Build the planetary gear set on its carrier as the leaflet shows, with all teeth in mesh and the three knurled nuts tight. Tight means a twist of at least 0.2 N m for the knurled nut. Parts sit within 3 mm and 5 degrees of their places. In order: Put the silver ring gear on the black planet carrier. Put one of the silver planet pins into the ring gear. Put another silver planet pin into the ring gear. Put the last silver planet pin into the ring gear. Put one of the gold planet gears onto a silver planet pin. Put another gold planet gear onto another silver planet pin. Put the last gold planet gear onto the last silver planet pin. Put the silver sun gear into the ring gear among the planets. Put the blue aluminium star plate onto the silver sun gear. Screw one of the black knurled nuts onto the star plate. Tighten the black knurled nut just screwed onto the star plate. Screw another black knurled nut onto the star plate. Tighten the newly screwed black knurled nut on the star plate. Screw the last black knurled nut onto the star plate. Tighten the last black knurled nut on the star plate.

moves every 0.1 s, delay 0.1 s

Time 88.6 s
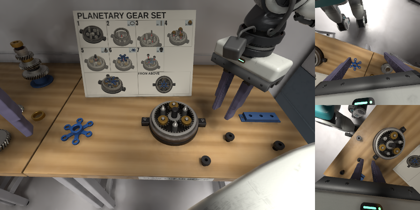C547 R544576315500600501446499584030e614522302 L423561281500600500411500455128e381506217 E473546

R501500499 B489500426
B489501422
B489501420
B489501419
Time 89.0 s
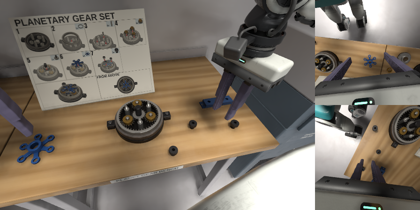C547 R544576315500600501446499584030e613522303 L423561281500600499411500455128e381506217 E473546

B489501419
B489501419
R500500500 B489501421
B489501423
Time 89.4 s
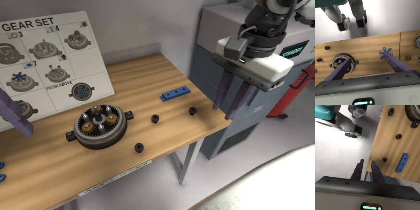C547 R544576315500600501446499584030e613522303 L423561281500600499411500455128e381506217 E473546

B489501425
B490500428
B490500432
B491500437
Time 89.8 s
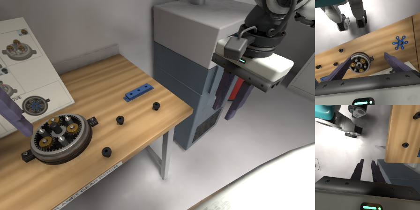C547 R544576315500600501446499584030e614522302 L423561281500600499411500455128e381506217 E473546

B492501443
R499500500 B493501450
L499500500 B494500456
B495500463
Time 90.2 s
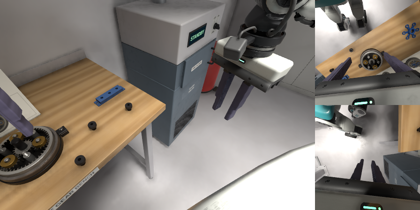C547 R544576315500600501446499584030e615522301 L423561281500600500411500455128e381506218 E473546

B496500470
B497500478
R499500500 B498500486
R499500501 L499500499
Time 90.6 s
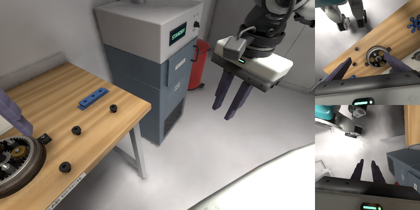C547 R544576315500600501446499584030e616522300 L423561281500600500411500455128e382506219 E473546

L499500499
hold
hold
hold
E507499
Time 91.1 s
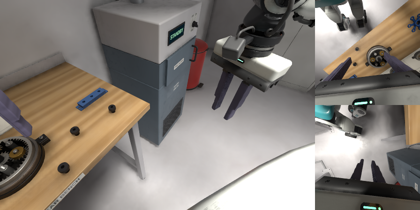C547 R543576315500600500446500584030e616522299 L423561281500600500411500455128e381506220 E473546

E528496
E560493
E593489
E617486
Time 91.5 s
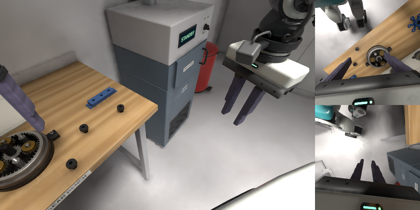C546 R552577310500600500455500589030e623522287 L429561289500600500407500464128e381506232 E479545

E627484
E621485
E600488
E566492
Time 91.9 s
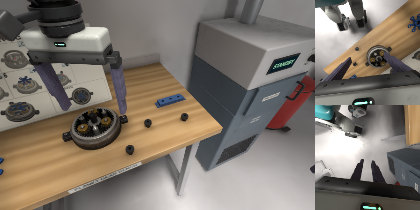C542 R586578273500600500505500600030e636523217 L469563316500600500401500515128e399507290 E509542

hold
hold
hold
hold
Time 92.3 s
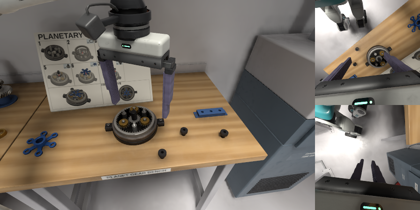C541 R594579252500600500527500596030e630524187 L489563320500600500407500537128e416508311 E522540

hold
hold
L487502501500500500460
L472504501500500500460
L460507502500500500460
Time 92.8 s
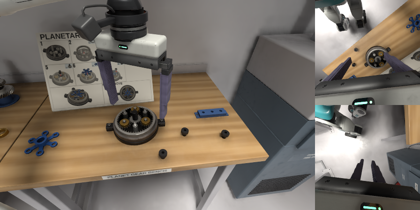C541 R594579252500600500528500596030e630524186 L486564321500600500407500538128e414509311 E522540

L453508502
L450510502500500501460
L449510502500500501462
L449511503
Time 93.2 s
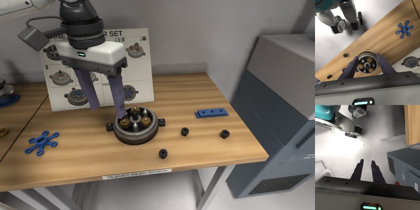C541 R595579252500600500528500596030e630524186 L465568321500600500407500538061e397517304 E522540

L449512502
L450513502
L450513502
L451514502
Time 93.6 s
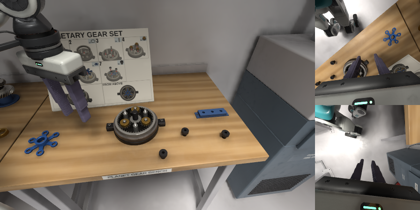C541 R595579252500600500528500596030e630524186 L443573322501600500407501538052e381528291 E522540

L451516502
L452518503
L453520503
L455524502e490520470
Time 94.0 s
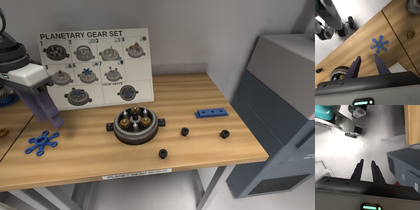C541 R595579252500600500528500596030e630524186 L421581323501600500407501538052e371538275 E522540

L460528502e492519472
L472528502e495513479
L484524501e497506486
L493515500e499505493
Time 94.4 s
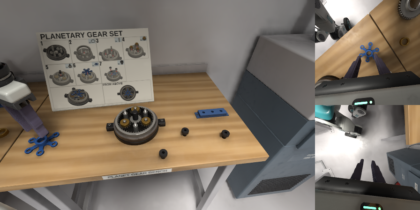C541 R595578252500600500528499596030e630524186 L406593324501600500407501538052e368545263 E522540

Le500500499
hold
hold
L500508500
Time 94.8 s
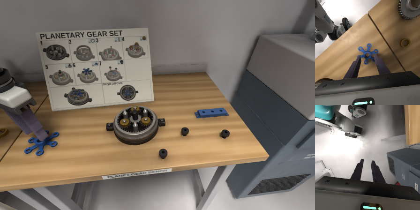C541 R595578252500600500528500596030e630524186 L405595324500600500407500538052e367546262 E522540

L500516500
L500519499
L500516499
L500510499
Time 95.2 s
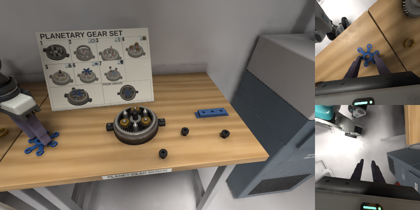C541 R595578252500600500528500596030e630524186 L405601323500600500407500538052e367546260 E522540

hold
hold
L499500500500500500460
L499500500500500500460
L500500500500500500460
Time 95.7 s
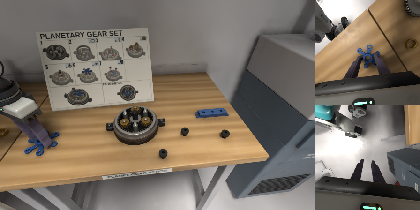C541 R595578252500600500528500596030e630524187 L405603323500600500407500538052e367546260 E522540

hold
L500500500500500500465
hold
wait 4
L505486501500501500500
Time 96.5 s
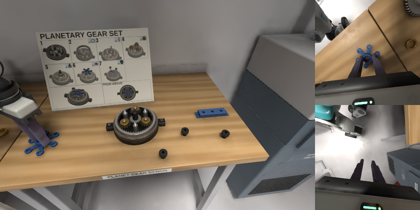C541 R595578252500600500528500596030e630524186 L405603323500600500407500538035e367546260 E522540

L512473503500502500500
L525468507500503500500
L538469510499504500500
L546473511499504500500
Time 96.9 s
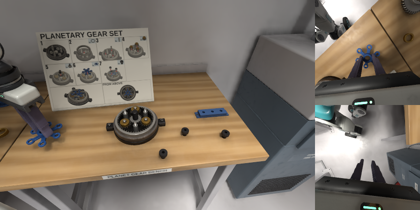C541 R595578252500600500528499596030e630524187 L413592326500600500409500541035e368543265 E522540

L550479512500504500500
L552484512500504499500e522475539
L553486512500504499500
L552487513501503499500
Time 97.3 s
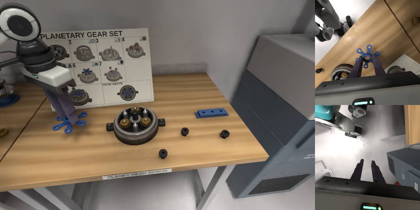C541 R595579252500600500528500596030e630524186 L435583331499600499411500547035e376533284 E522540

L553491513500503499500
L554493513500504499500
L554495513501504499500
L553497513501504499500e541483527
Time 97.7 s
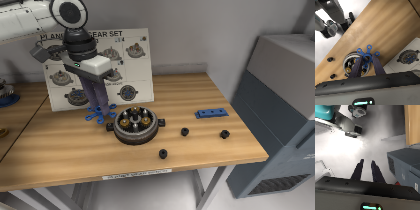C541 R595579252500600500528500596030e630524186 L459580337499600499414500551035e391523301 E522540

L551501512500504499500e542486524
L542506510501504499500e535493518
L529510508501503499500
L514507505501502499500
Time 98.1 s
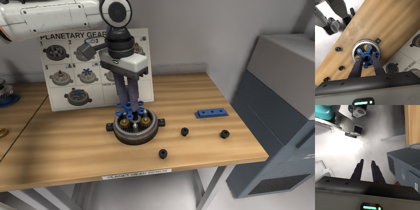C541 R594579252500600500528500596030e630524186 L479581341499600499417500556035e409518312 E522540

hold
L500500500
hold
L499501500
L498503500
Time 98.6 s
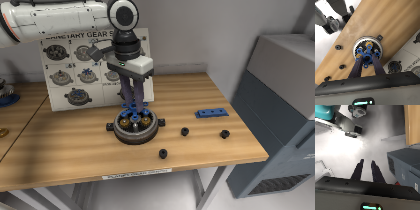C541 R595579252500600500528499596030e630524186 L481582342500600500418500557035e412518313 E522540

L498505499
L499508499
L500510500
L500511500
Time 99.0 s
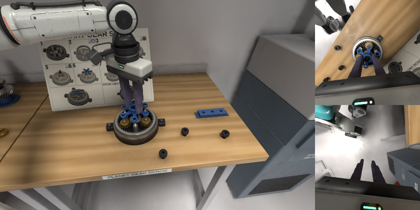C541 R595579252500600500528500596030e630524186 L481584342500600500418500557035e411519313 E522540

L500510500
L500509500
L500508500
L500505500
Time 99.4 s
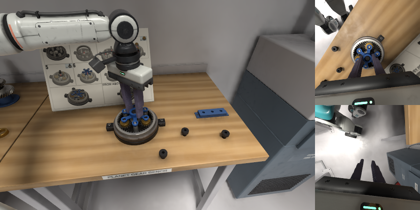C541 R595579252500600500528500596030e630524186 L481589342500600500418500557035e411521314 E522540

hold
hold
L500501500500500500510
L500501500500500500508
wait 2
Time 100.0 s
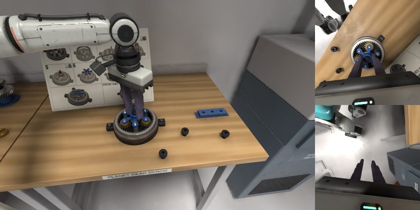C541 R595579252500600500528500596030e630524187 L481590342500600500418500557035e411522314 E522540

hold
hold
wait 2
L501486499
L504474495
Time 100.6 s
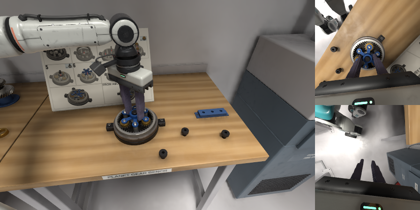C541 R595579252500600500528500596030e630524186 L480590342500600500418500557043e411522314 E522540

L515479480e509486500
L526492466
L532503459
L533510458
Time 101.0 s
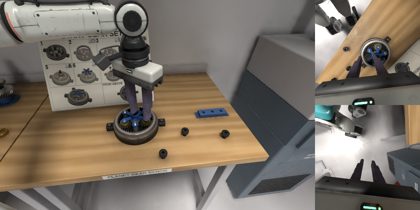C541 R595578252500600500528500596030e630524187 L489583332500600500418500557043e414517314 E522540

L531517460
L528522463e527500507
L521523472e523502506
L514521482e515505505
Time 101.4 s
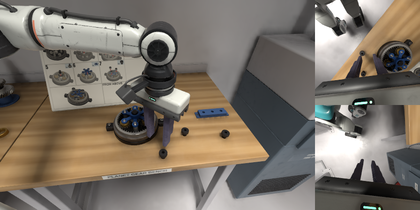C541 R595578252500600500528500596030e630524187 L502591315499600500418499557043e426516317 E522540

L506514492
L502505498
hold
hold
L500506500
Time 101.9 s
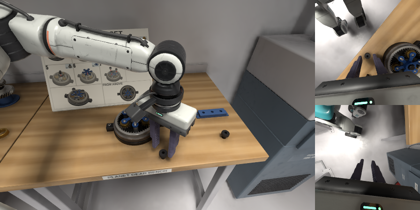C541 R595579252500600500528500596030e630524186 L504596311500600500418500557043e431518319 E522540

L500512500
L499514500
L499511500
L499507499
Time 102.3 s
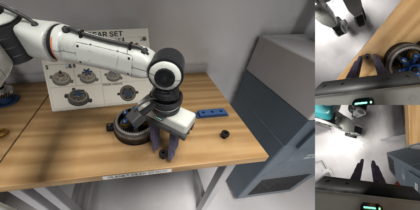C541 R595579252500600500528500596030e630524186 L504600311500600500418500557043e431520319 E522540

hold
hold
L501500501500500500460
L501500501500500500460
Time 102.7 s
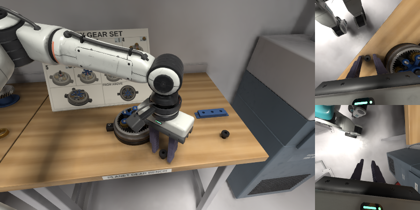C541 R595579252500600500528500596030e630524186 L504602311500600500418500557043e431521320 E522540

L500500500500500500460
L500499500500500500461
L500499500
hold
hold
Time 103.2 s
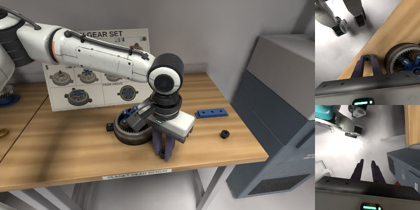C541 R595579252500600500528500596030e630524186 L504602311500600500418500557025e431521320 E522540

L500500500
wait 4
L499489501500498500500
L497477503500496500500
L490470509500495500500
L482468516500494500500e479486491
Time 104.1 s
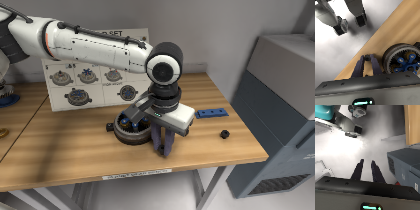C541 R595579252500600500528500596030e630524186 L503595312500600500416500554025e430519319 E522540

L475471522499494500500
L471477526500494501500
L469485528500493501500
L469491528500493500500
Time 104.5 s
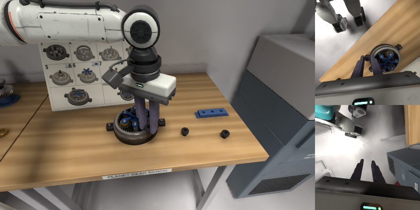C541 R595578252500600500528499596030e630524186 L492583322500600500411500546025e419515315 E522540

L475498523500494500500
L482503517501494501500
L491504509
hold
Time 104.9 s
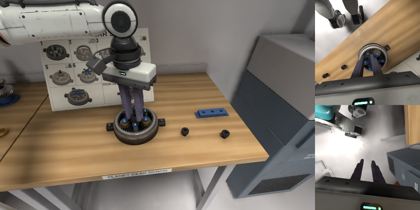C541 R595578252500600500528499596030e630524186 L482583331500600500407500537025e410517312 E522540

hold
hold
L500502500
L500504499
L499507499
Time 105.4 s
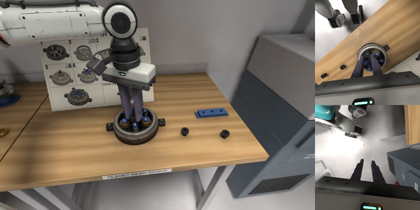C541 R595578252500600500528500596030e630524186 L482583332500600500407500537025e410518312 E522540

L500507500500503500500e499500500
L500504500500521500500
L500502499500541500500
L500501499500549500500e500504501
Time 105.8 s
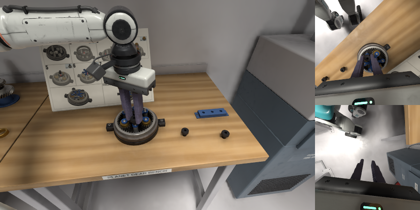C541 R595579252500600500528500596030e630524186 L482586332500600500413500549025e409519312 E522540

L500501499500550501500
L500501499500551501500
L500501499500551500500e499503500
L500501499500551500500
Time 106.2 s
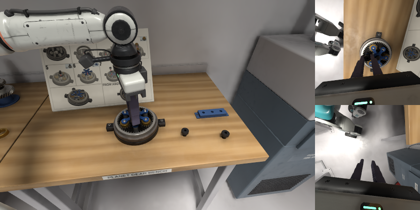C541 R595579252500600500528500596030e630524186 L482586332500600500471500596024e409521313 E522540

L500502499500551501500
L500501499500551501500
L500501499500551501500e501502501
L500501499500551500500
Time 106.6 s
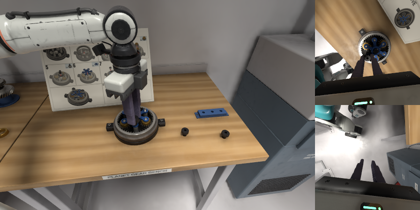C541 R595579252500600500528500596030e630524186 L482586332500600500546500589024e409523313 E522540

L500501499500551500500
L500501499500550501500e501503501
L500501499500550501500
L499501499500551501500
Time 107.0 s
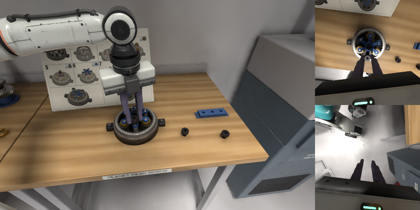C541 R595579252500600500528500596030e630524186 L482586332500600501595500532024e409524313 E522540

L499501499499551501500e499501500
L499501499500551501500
L499501499500551501500
L499501499500550501500
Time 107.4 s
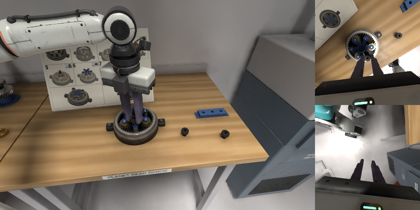C541 R594579252500600500528500596030e630524186 L482586332501600501590500456024e409525313 E522540

L499501499500547501500e502502501
L499501499500529501500
L499501499500510501500
hold
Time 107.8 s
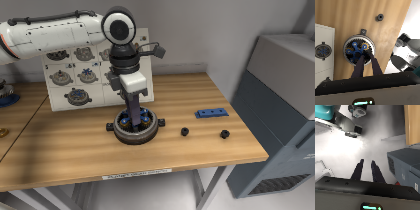C541 R595579252500600500528500596030e630524186 L482586332501600501546500411024e409526314 E522540

hold
L499501499500499501510
L499500499500495501509
L499500499499477500500
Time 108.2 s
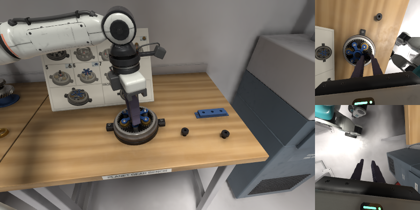C541 R595579252500600500528500596030e630524186 L482586332501600501546500411024e409526314 E522540

L499500499499457500500
L499500499500447501500e502495500
L500500500500445500500
L501500500500446500500
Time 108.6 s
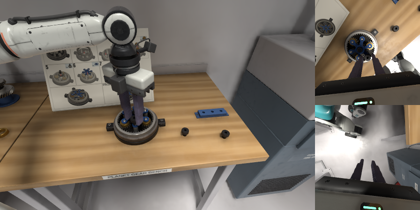C541 R595579252500600500528500596030e630524186 L482586331500600500590500456033e409526314 E522540

L500500500500446500500e500494499
L500500500500446500500
L500499500500446500500
L500500500500446500500e499496499
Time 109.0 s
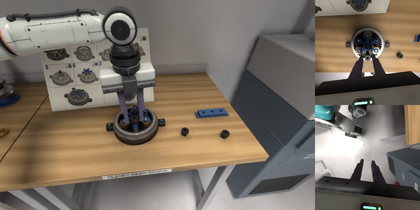C541 R595579252500600500528499596030e630524187 L482586331500600500593500536033e409524313 E522540

L500500500500447500500
L500500500500447500500
L500500500500446500500e500495499
L500500500500446500500
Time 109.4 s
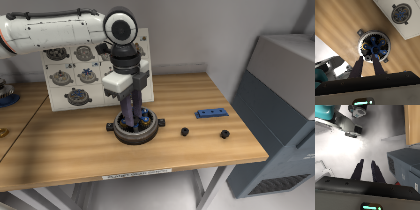C541 R595579252500600500528500596030e630524186 L482586331500600500537500593033e409523313 E522540

L500500499500446500500
L500500500500446499500e499495498
L500500500500446499500
L500500500500446500500
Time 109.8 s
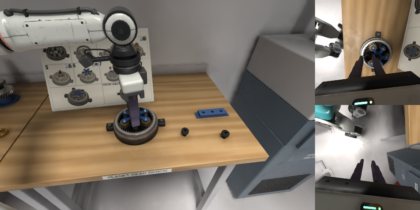C541 R595579252500600500528500596030e630524186 L482586331500600500457500590033e409520313 E522540

L500500500500447500500e501494499
L500499500500447500500
L500500500500446500500
L500500500500446499500e500495498
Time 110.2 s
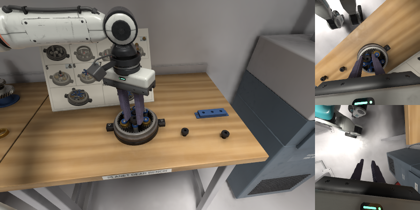C541 R595579252500600500528499596030e630524187 L482586331500600500405500530033e409518312 E522540

L500500500500446499500
L500500500500446499500
L500500500500446500500e500493498
L500500500499446500500
